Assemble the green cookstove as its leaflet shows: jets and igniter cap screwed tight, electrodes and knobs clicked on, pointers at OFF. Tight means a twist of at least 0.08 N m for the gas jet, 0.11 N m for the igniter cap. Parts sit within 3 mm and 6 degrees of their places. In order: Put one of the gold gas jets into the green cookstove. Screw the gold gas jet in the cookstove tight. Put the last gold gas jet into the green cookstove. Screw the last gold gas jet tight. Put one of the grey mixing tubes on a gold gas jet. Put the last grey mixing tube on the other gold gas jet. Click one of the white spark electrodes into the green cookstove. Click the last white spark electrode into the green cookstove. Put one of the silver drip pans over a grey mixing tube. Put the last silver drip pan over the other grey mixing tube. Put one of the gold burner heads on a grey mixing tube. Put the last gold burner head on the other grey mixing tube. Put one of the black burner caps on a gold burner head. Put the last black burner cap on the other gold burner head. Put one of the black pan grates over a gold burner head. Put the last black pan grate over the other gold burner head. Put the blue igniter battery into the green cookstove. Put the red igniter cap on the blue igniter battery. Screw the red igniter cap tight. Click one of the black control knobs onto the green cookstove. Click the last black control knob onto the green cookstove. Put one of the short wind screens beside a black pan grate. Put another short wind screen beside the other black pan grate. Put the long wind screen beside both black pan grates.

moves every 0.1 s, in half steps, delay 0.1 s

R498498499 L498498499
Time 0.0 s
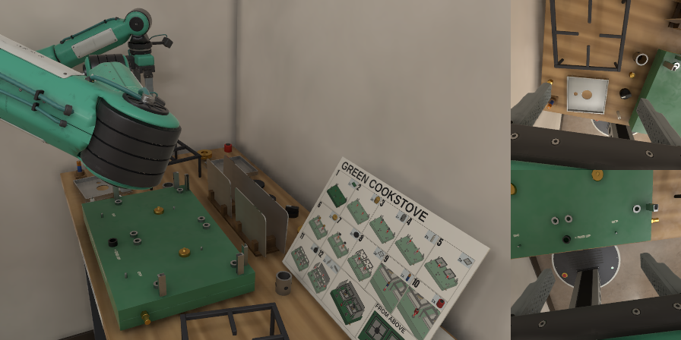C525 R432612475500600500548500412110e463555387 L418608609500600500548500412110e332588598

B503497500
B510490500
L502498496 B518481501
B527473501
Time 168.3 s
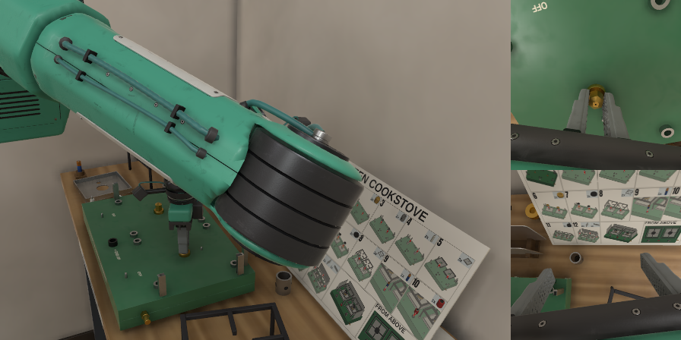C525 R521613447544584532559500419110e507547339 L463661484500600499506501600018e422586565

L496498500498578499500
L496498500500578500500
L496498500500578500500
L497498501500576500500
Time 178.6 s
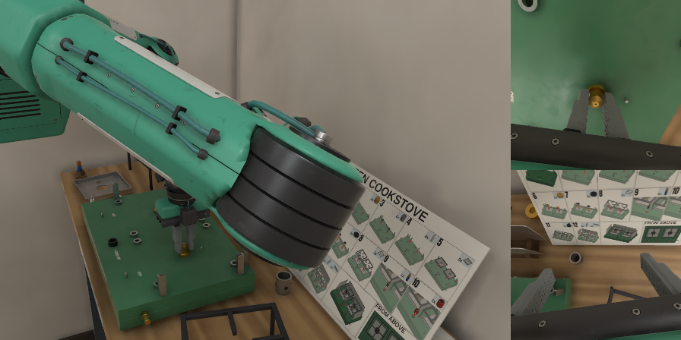C525 R521613447544584532559500419110e507547339 L463661484500600499588501547018e435570565

L497498501500500500515
L497498501500500500511
hold
hold
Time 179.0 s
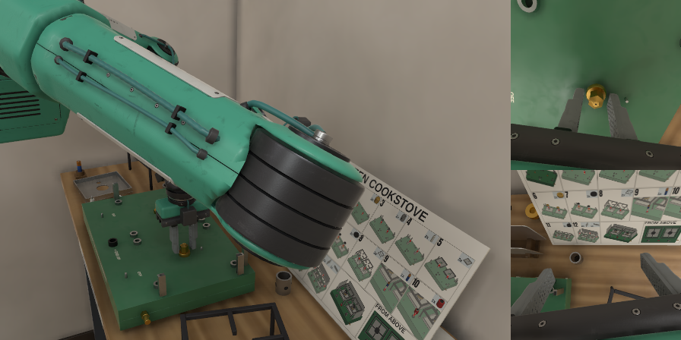C525 R521613447544584532559500419110e507547339 L463661484500600499588501547029e435570565

hold
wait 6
L497500501500486500500
L497500501500462500500
L497498501500444500500
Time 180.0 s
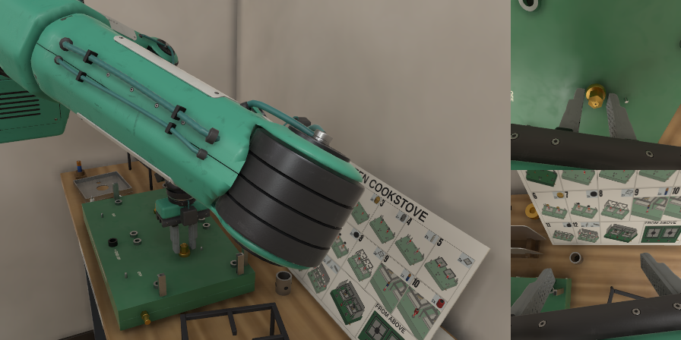C525 R521613447544584532559500419110e507547339 L463661484499600499586501551029e435571565

L497498501500440500500
L496498498500440500500
L498498499500440500500
L497500501500440500500
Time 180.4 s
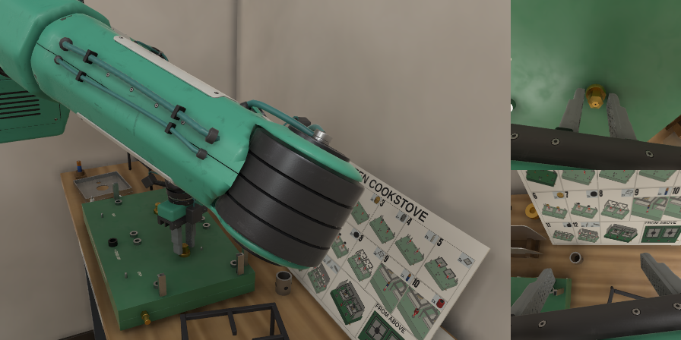C525 R521613447544584532559500419110e507547339 L463661484499600499556501583029e430577566

L497500501500440500500
L497498501501440498500
L498498499501440498500
L498500499500440500500
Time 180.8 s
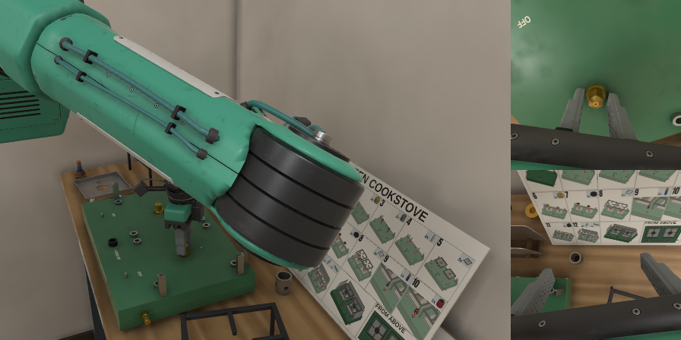C525 R521613447544584532559500419110e507547339 L463661484500600499513501599029e425582566

L497500501500440500500
L497500501500440500500
L497498501500440500500
L497498501500440500500
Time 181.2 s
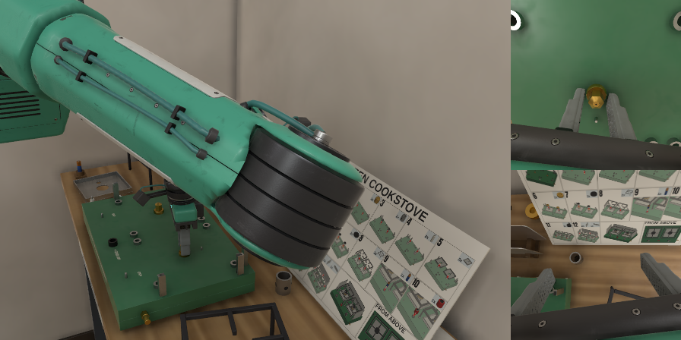C525 R521613447544584532559500419110e507547339 L463661483500600499467501594029e419588564

L497498501500440500500
L497500501500440500500
L498500499500440500500
L497498501500440500500
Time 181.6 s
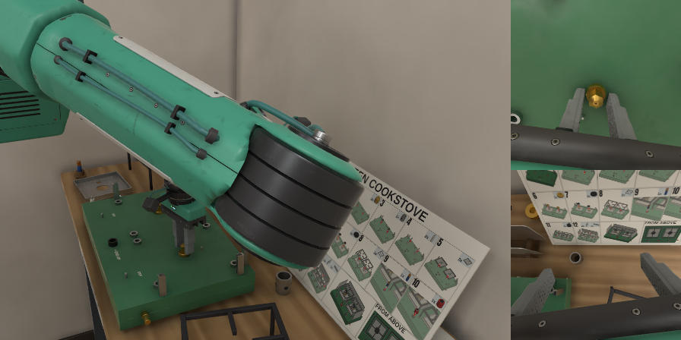C525 R521613447544584532559500419110e507547339 L463661484500600499428501570029e413594562

L497498501500440500500
L497500501500440500500
L498500499500440500500
L498498499500440500500
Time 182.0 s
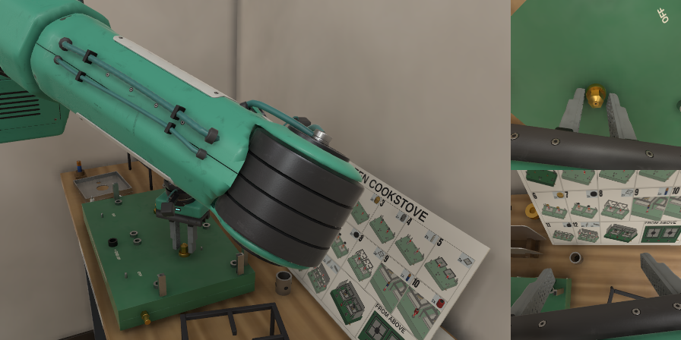C525 R521613447544584532559500419110e507547339 L463661484501600499405501530029e407600559

L498498499501440498500
L496498500500440500500
L497498501500440500500
L497500501500440500500
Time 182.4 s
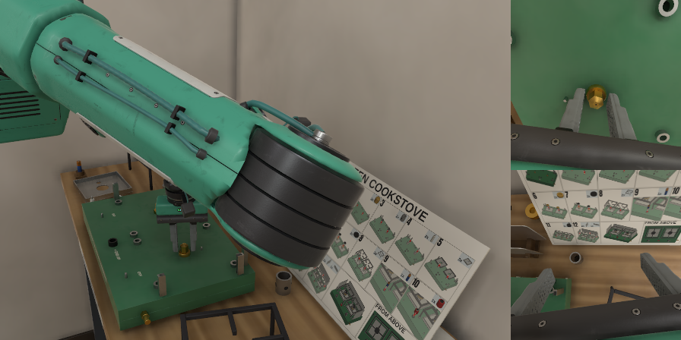C525 R521613447544584532559500419110e507547339 L463661483501600499401501484029e402605554

L497500501500454500500
L497500503500478500500
L497498501
hold
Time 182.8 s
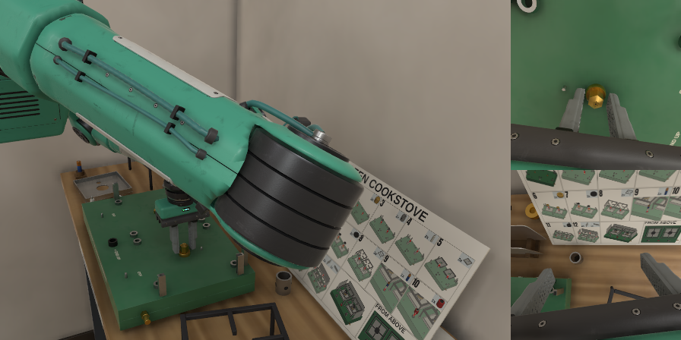C525 R521613447544584532559500419110e507547339 L463661484501600499412500453029e397609550

hold
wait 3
L497500501500500500493
hold
L497498501500500500493
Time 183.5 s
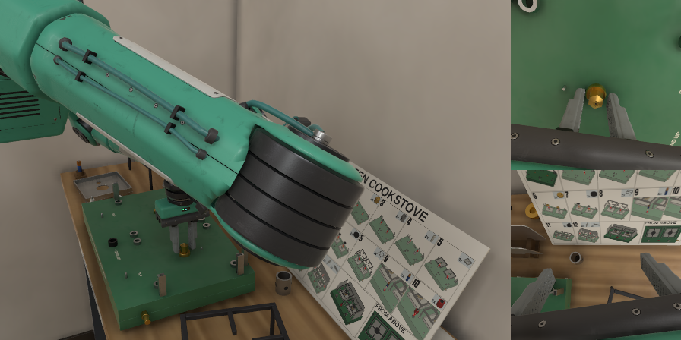C525 R521613447544584532559500419110e507547339 L463661484501600499412500453022e397608550

hold
L498498499500500500493
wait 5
L497498501
hold
hold
hold
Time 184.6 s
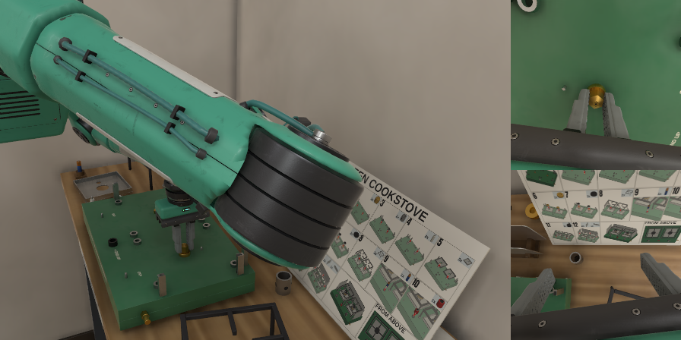C525 R521613447544584532559500419110e507547339 L463661484501600500412500453018e397608550

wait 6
L497498501501518498500
L497498501501550498500
L497498501500570500500
L497498501500578500500
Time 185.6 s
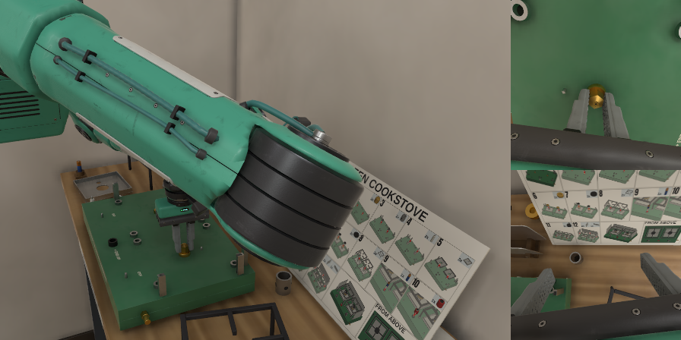C525 R521613447544584532559500419110e507547339 L463661484501600500405501469018e399607552

L497498501501578498500
L498498499501578498500
L498498499500576500500
L498498499500576500500
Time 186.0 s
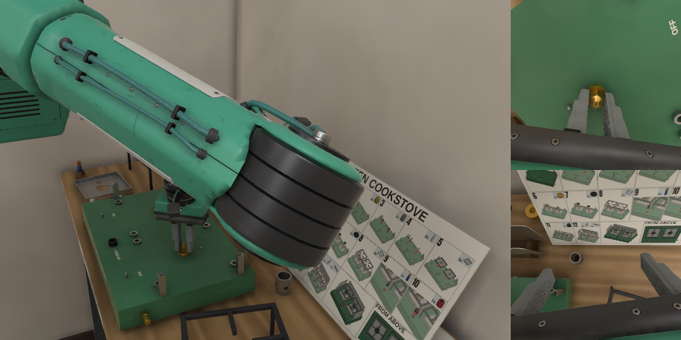C525 R521613447544584532559500419110e507547339 L463661484501600499404501528018e407600558

L498498499501578498500
L497498501501578498500
L497498501501578498500
L497498501500578500500
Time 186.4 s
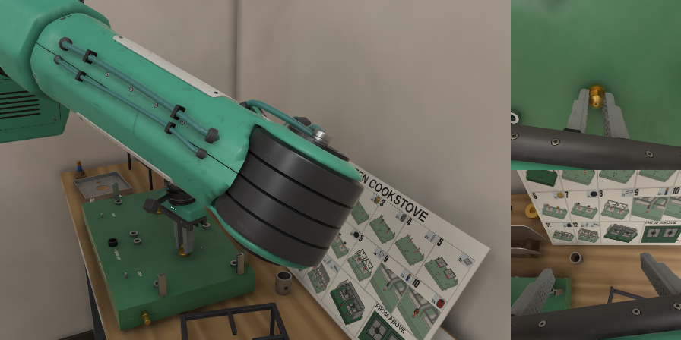C525 R521613447544584532559500419110e507547339 L463661484501600499436501577018e415593562

L497498501500568500504
L497498501498544499500
L497498501498530499500
L497498501500498500500
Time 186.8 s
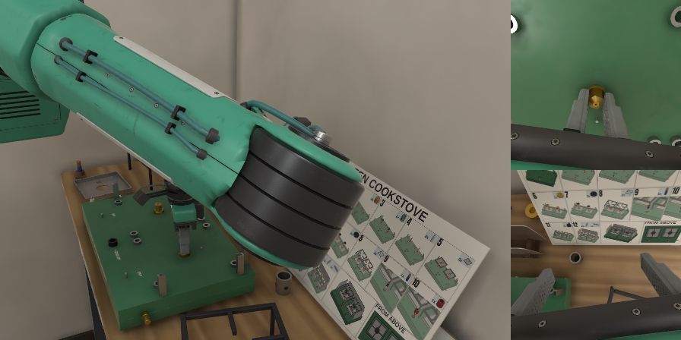C525 R521613447544584532559500419110e507547339 L463662484500600499479501598019e421587565

hold
hold
hold
hold
L497498501500500500515
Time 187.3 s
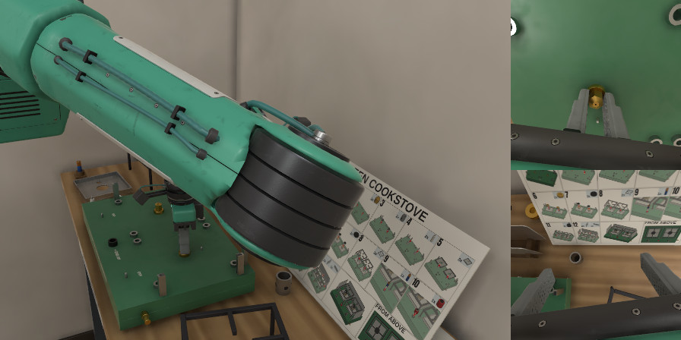C525 R521613447544584532559500419110e507547339 L463661484500600499478501598018e421587565

L497498501500500500511
hold
hold
hold
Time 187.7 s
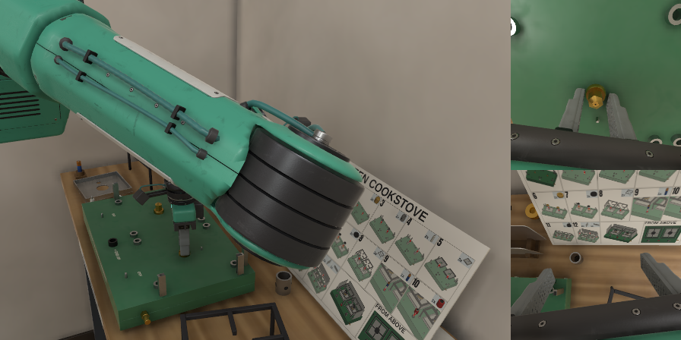C525 R521613447544584532559500419110e507547339 L463661484500600499478501598029e421587565

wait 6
L497500501500490500500
L497500501500466500500
L497498501500448500500
L497498501500442500500
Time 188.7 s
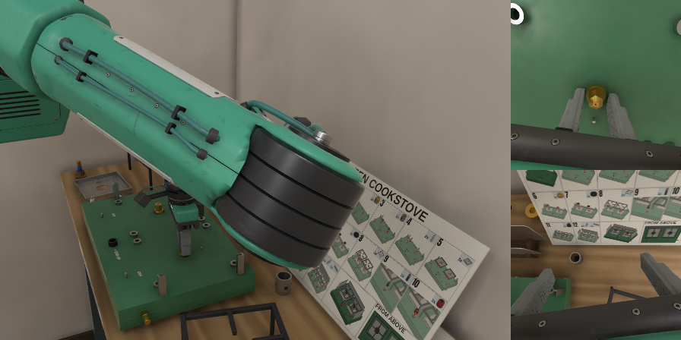C525 R521613447544584532559500419110e507547339 L463662484500600499462501592029e419588564

L498498499500440500500
L498498499500440500500
L498498499500440500500
L497500501500440500500
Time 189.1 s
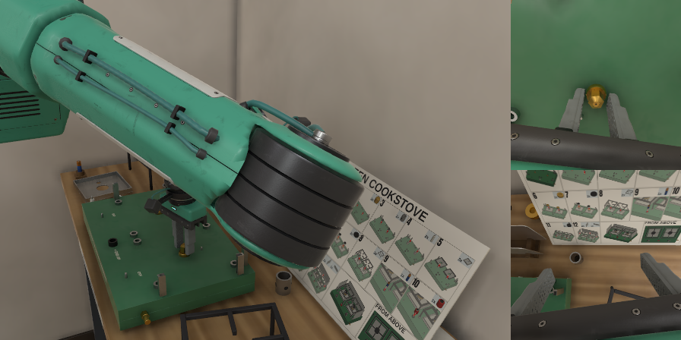C525 R521613447544584532559500419110e507547339 L463661484500600499424501566029e414594562

L496500500500440500500
L496500500501450498500
L498498499501472498500
hold
